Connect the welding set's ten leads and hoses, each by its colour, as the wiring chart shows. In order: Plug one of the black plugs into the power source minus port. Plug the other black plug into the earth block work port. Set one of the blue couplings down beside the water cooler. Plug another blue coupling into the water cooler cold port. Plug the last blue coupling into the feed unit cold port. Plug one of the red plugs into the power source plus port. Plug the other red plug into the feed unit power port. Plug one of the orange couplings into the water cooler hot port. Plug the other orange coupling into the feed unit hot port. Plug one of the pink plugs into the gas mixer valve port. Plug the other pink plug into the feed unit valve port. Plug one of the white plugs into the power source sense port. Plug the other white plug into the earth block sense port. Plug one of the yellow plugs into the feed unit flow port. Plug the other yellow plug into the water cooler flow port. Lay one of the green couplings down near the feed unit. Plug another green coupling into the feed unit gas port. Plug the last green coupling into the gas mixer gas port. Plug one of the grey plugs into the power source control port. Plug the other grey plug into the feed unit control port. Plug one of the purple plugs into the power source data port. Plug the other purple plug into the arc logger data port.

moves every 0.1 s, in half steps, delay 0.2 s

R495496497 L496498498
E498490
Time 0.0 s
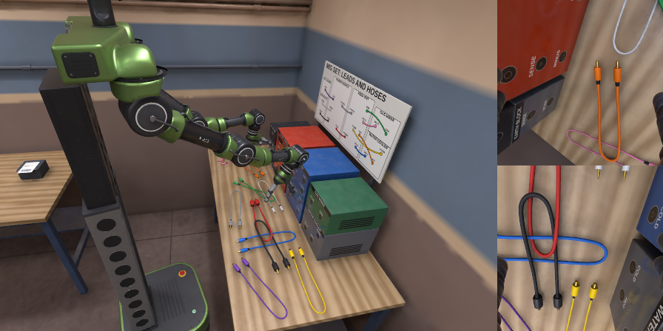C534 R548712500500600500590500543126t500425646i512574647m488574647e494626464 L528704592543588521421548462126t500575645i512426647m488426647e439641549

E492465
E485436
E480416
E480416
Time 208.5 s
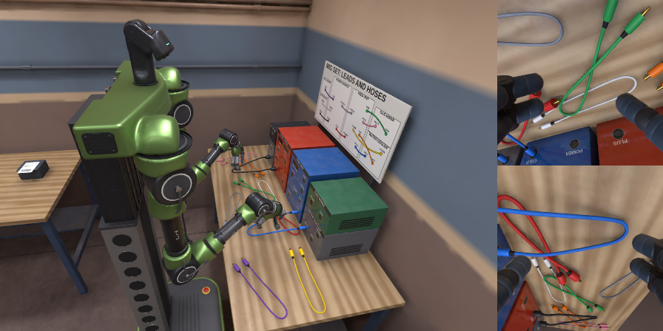C534 R533721469503593538407517466085t500449646i512551646m488550646e451698392 L497718572520598494533500594060t500539637i512462639m488462639e428698499

R489528615500474494500t500508500i500495500m500495500
R491534615500476496500t500505500i500495500m500495500
R492540613498478498500t500508500i500491500m500491500
R494546611496480498500t500505500i500495500m500495500
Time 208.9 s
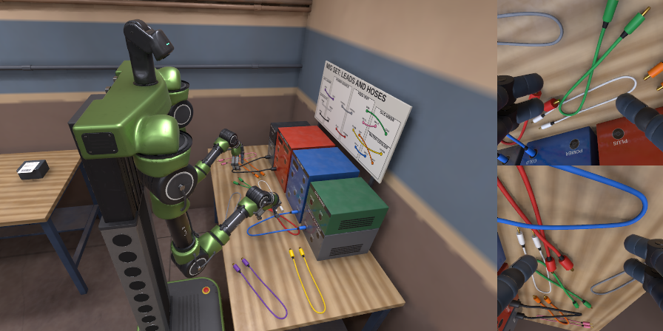C534 R532725488501592538414520453072t500456646i512545646m488545646e458697400 L497718572520598494533500594060t500539637i512462639m488462639e428698499

R494552607494480500500t500505500i500492500m500492500
R494558603492482502500t500505500
R494564599490482505500t500505500i500491500m500491500
R496566598486484505500t500505500i500495500m500495500
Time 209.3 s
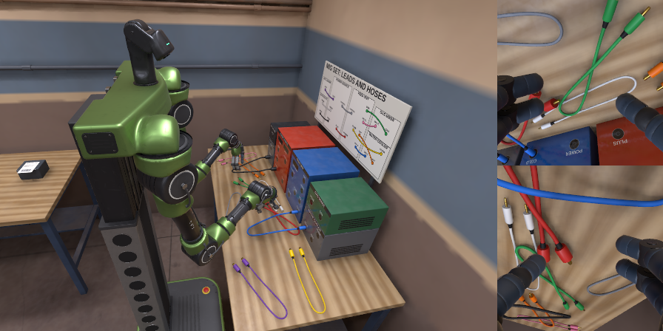C534 R531733506497594535420519442059t500462646i512537646m488538646e465694411 L497718572520598493533500594060t500539637i512462639m488462639e428698499

R496566596484484507500t500505500i500495500m500495500
R497562590482486507500t500505500i500495500m500495500
R497556578480488509500t500505500i500495500m500495500
R497540560482490509500t500505500i500495500m500495500
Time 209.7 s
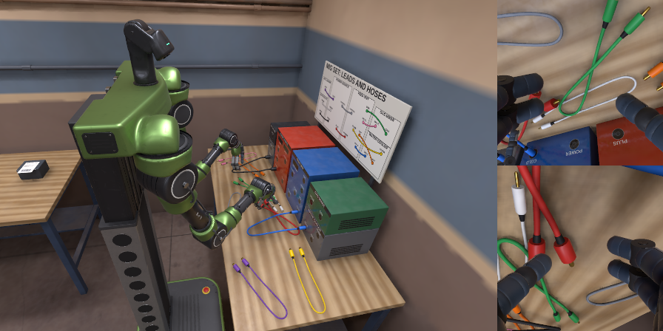C534 R530744522491596527426511434047t500467646i512531646m488531646e474687427 L497718572520598493533500594060t500539637i512462639m488462639e428698499

R496526540486494507500t500505499
R497512522492496504500t500511497i500492498m500492498
Rt500503500i500498500m500498500
R498500502t500507499i500494499m500494499
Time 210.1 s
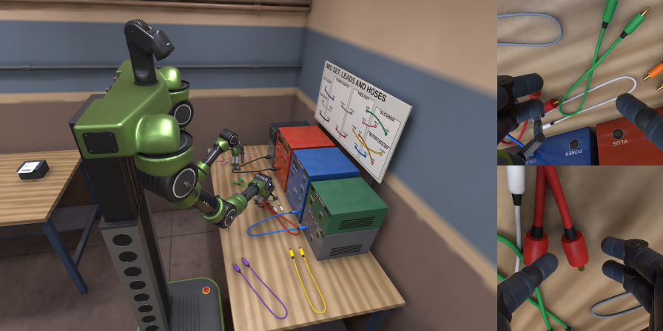C534 R530751532485597517429501430036t500473645i512526646m488526646e480679439 L497718572520598493533500594060t500539637i512462639m488462639e428698499

Rt500496501i500503501m500502501
Rt500496501m500502501
Rt500495501
hold
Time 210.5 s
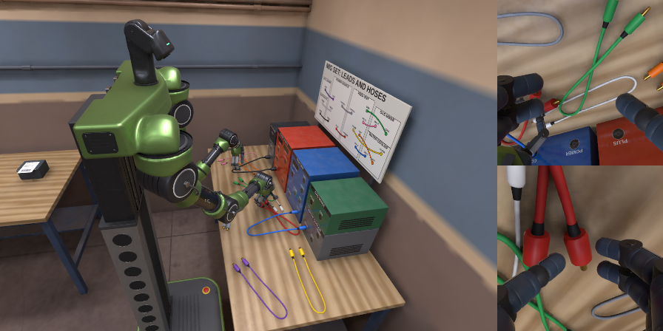C534 R530751533484597516429500429027t500478645i512522646m488522646e481678440 L497718572520598493533500594060t500539637i512462639m488462639e428698499

hold
R500498496
R500498494
hold
hold
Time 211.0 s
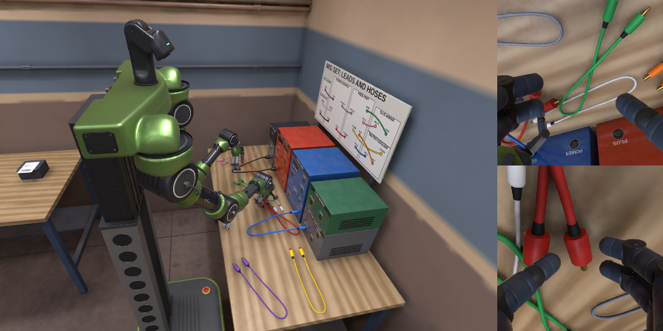C534 R530751533484597516429500429034t500474645i512525646m488524647e481678440 L497718572520598493533500594060t500539637i512462639m488462639e428698499

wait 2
R498500498500500498500
R496504498504500496500
R494506498508498494500i500499500
R494508498509496489500
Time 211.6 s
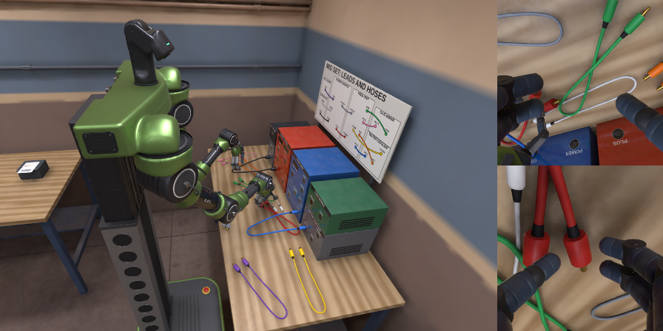C534 R530752532485597516429501429034t500474645i512525646m488524647e480678440 L497718572520598493533500594060t500539637i512462639m488462639e428698499

R494508498511496489500
R494510496513496487500
R494510498511498489500t500501500m500499500
R494510498510498491500
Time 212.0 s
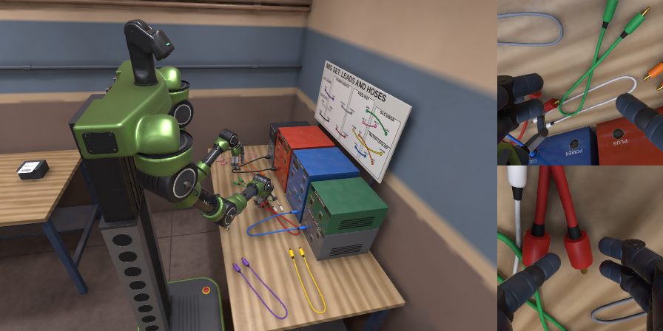C534 R529753533489597521431508428033t500474645i512524646m488524647e478681436 L497718572520598493533500594060t500539637i512462639m488462639e428698499

R496510498508498494500
R498510498
R498512496
R498512498
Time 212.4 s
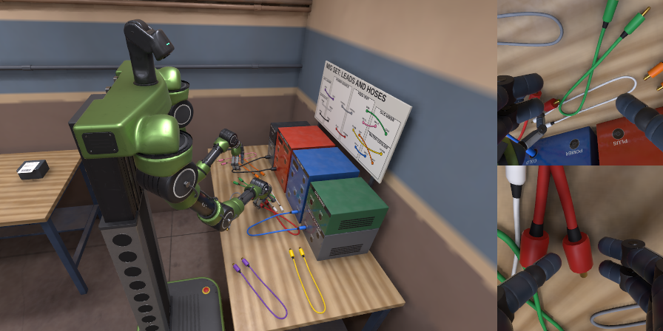C534 R529755533493596526432515428032t500475645i512524646m488524647e476683434 L497718572520598493533500594060t500539637i512462639m488462639e428698499

R498510496
R498506498
R500504498
R500504498
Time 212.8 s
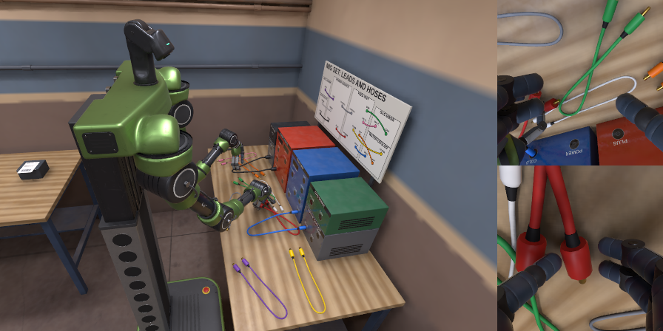C534 R529757533494596526433515428032t500475645i512524646m488524647e476683434 L497718572520598493533500594060t500539637i512462639m488462639e428698499

hold
R498502498
R498502498
R498504498
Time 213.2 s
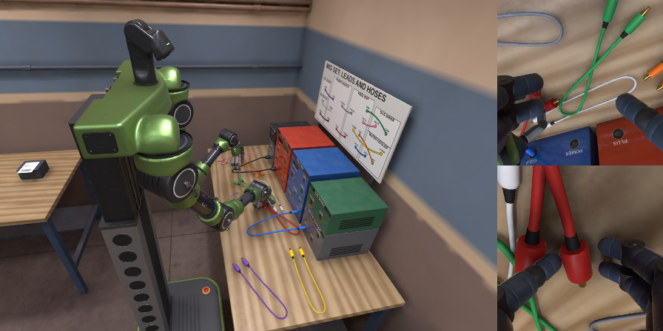C534 R529758533494596526432516428032t500475645i512524646m488524647e476683435 L497718572520598493533500594060t500539637i512462639m488462639e428698499

R498498498
hold
hold
Ri500501501
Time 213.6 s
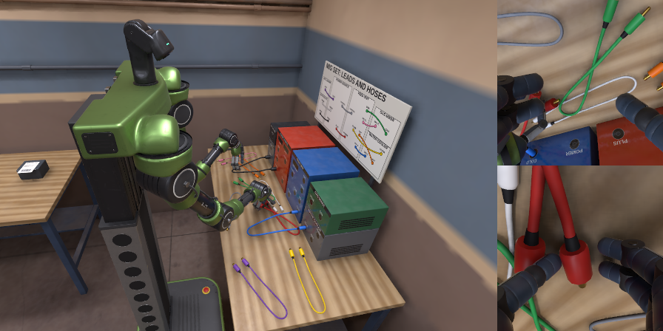C534 R529758533494596526433515428032t500475645i512524646m488524647e476683435 L497718572520598493533500594060t500539637i512462639m488462639e428698499

hold
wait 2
R498500498496500504500
R498502498490500509500
R498504498485500515500
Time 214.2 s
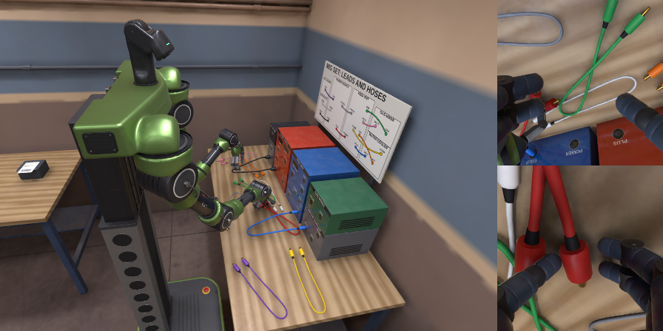C534 R529758533494596526433515428032t500475645i512524647m488524647e476683435 L497718572520598493533500594060t500539637i512462639m488462639e428698499

R498504498481500517500
R496504498483500515500
Ri500503501
R496500496i500504501
